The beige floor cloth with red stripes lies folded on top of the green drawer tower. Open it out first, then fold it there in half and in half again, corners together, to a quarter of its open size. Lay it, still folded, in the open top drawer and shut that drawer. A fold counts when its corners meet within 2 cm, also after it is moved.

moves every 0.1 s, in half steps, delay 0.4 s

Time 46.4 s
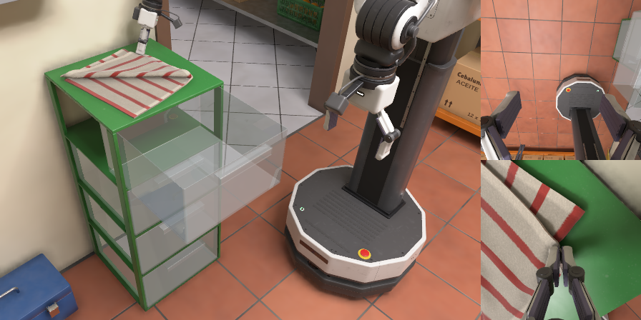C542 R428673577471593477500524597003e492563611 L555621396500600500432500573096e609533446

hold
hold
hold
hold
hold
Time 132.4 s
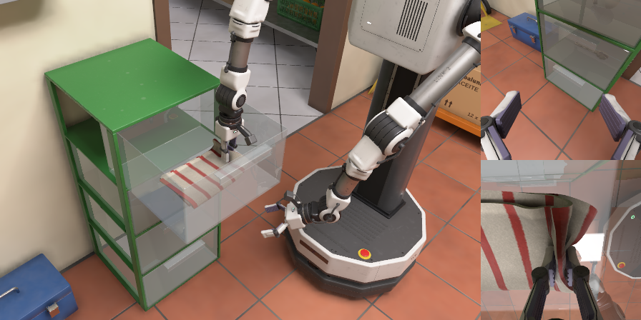C542 R502723505499600501573500569012e520593522 L532774484412546514515499599096e607675477

R511498509500500500527
R514498512
R514496512503500500515
R512480511
R509458506504500499500
R500436497504500499500
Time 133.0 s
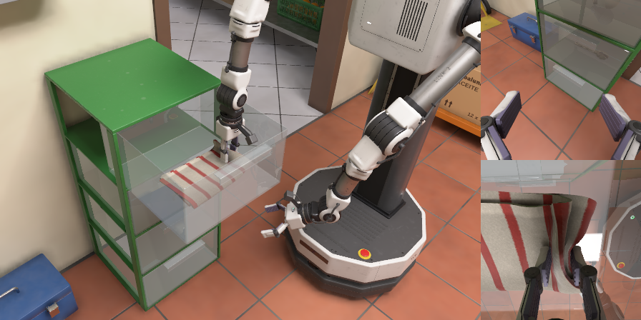C542 R502723506498600501572500569036e520593522 L532774484412546514515499599096e607676477

R488426486506500498495
R463436465503500498500
R442454448500500497494
R430466439
R430470439499500498500
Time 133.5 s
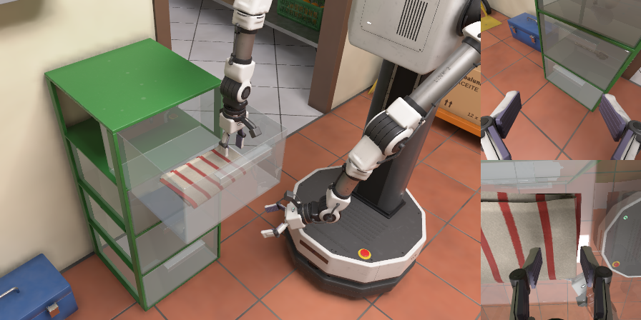C542 R504715508499600504573498569050e522585521 L532774484412545514515499599096e607676477

R445476448
R459482463
R479490480498500501500
R494496495498500501497
hold
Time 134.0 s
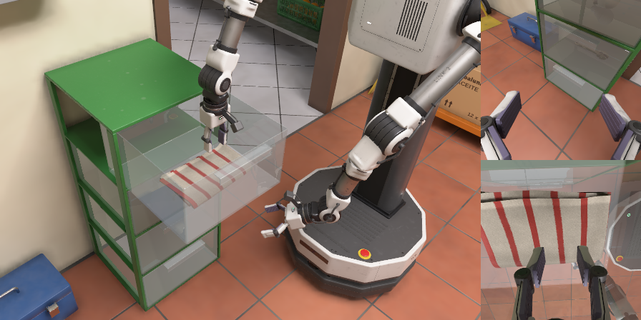C542 R488703494501600505573496569043e520584524 L532775484412546514515499599096e607675477

hold
hold
hold
hold
R504510499499468498493
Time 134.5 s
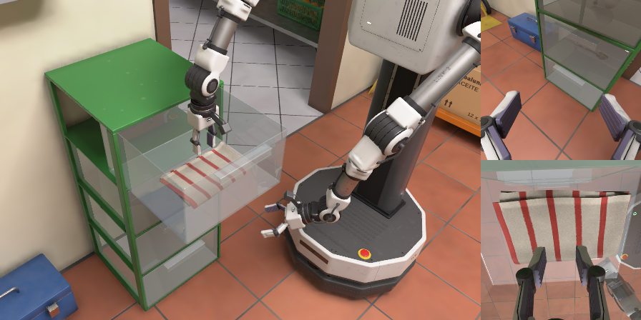C542 R484701490501600504573496569040e520586524 L532774484412546514515499599096e607675477

R507522500499434498486
R510528500497420500500
R510526500497418500492
R508526501497418500500
R508528501497418500492
R508528501499420498500
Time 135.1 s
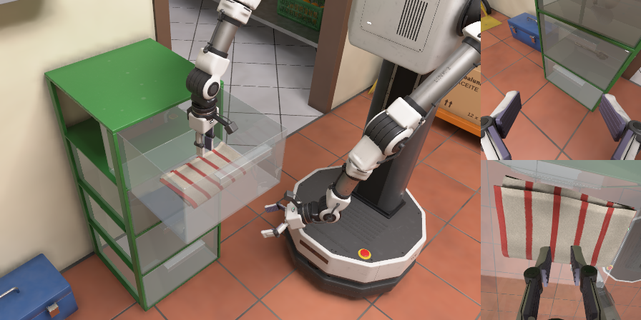C542 R485705490500600504543497590026e519588523 L532774484412546514515499599096e607675477

R508528501499418498497
R507528500497418500500
R510532500496422498495
R507536500497440500500
R506540501500460500500
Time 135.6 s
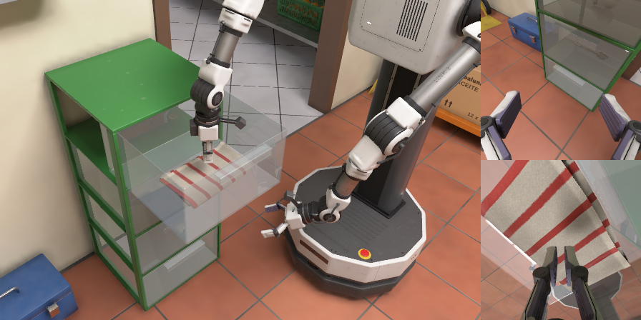C542 R487713490500600502472498596004e519594522 L532774484412546514515499599096e607675477

R504540502500480500500
R504538499
R514522488
R526506477
R533500470
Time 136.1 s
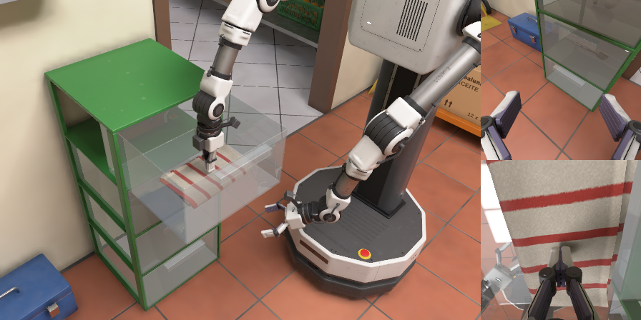C542 R488723490501600500431500573000e518603522 L532774484412546514515499599096e607675477

R533500470
R533500470
R533500470
R533500470
R529496472498500501510
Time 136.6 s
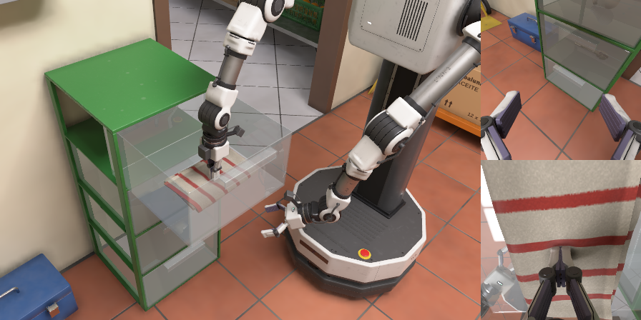C542 R493726485500600500431500573000e521606519 L532774484412545514515499599096e607675477

R516476481498500501509
R499456491497500502516
R468454493495500503500
R444464490493500505519
R425478484493500507500
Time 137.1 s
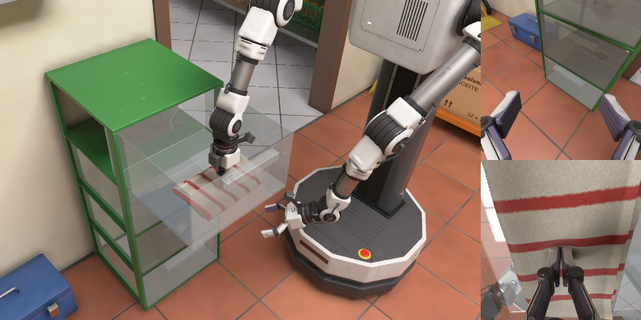C542 R500724477500600500431500572010e528605514 L532774484412545514515499599096e607676477

R418490484491500509509
R417496482491500509500
R420496483492500510506
R432496486494500509500
R449496489493502507500
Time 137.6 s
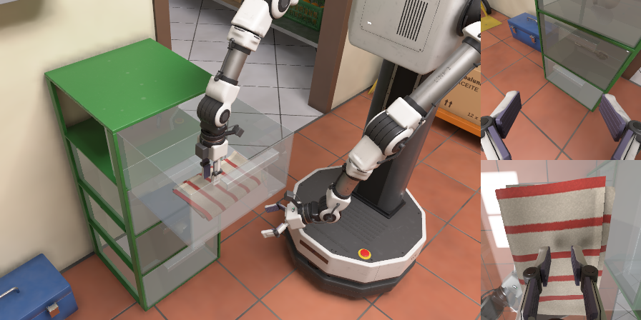C542 R485717474495600494431500572036e523604518 L532774484412546514515499599096e607675477

R472496495
hold
hold
hold
hold
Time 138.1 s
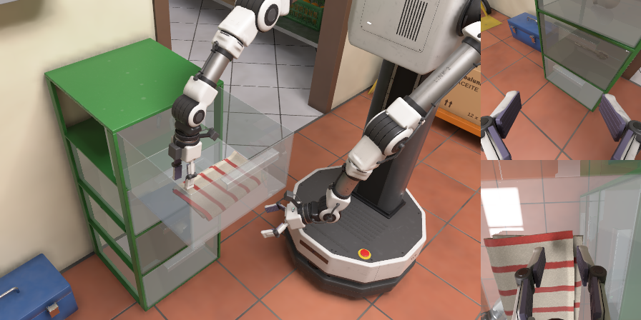C542 R470716470490599489431501573042e518613522 L532774484412546514515499599096e607675477

hold
R497516502501498502500
R492534503
R493540505
R497530502500500500486
R506514498
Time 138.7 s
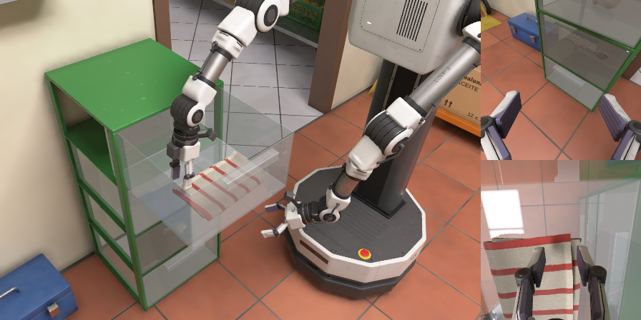C542 R469716470489599489431500573042e518616522 L532774484412546514515499599096e607675477

R513502494498500501478
R515496490
R514496492500500500492 L503498500
R511494495500500500493
R507492500
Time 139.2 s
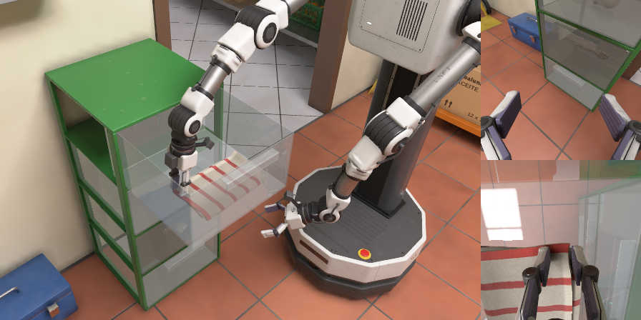C542 R468724470489599490431500572024e519626524 L532774484412546514515499599096e607675477

R504488502
R502486503
R502484503
R502484503500500500490
R504488502
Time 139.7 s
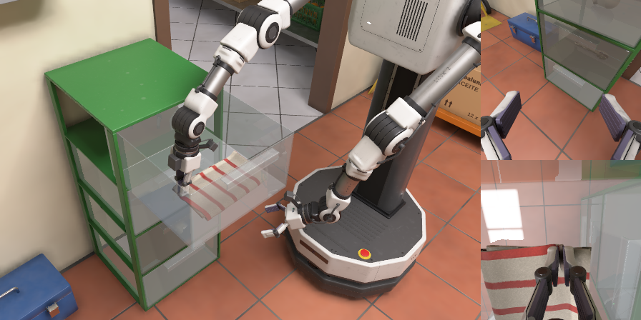C542 R470724468489599489431500572006e520624523 L532775484412546514515499599096e607676477

R504492502
hold
hold
hold
hold
